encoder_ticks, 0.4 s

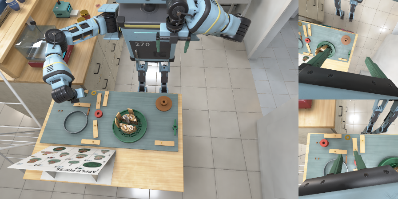R joints 124 47 -118 77 115 -107 11, 458 -386 204, -46 -6 -89, -24 97 5, 35. L joints 138 29 -74 97 127 -115 81, 344 123 479, 0 0 -100, 0 100 0, 110. Torso joints 490. Base. Camera 893 87 1051, -45 -7 -89, -8 100 -4
3457,2580,706,2920,3351,834,2175,35,3617,2374,1211,3147,3488,736,2968,110,490,0,0,2048

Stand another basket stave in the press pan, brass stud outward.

3325,2524,683,2877,3359,899,2260,35,3618,2374,1212,3147,3489,735,2969,110,489,0,0,2048
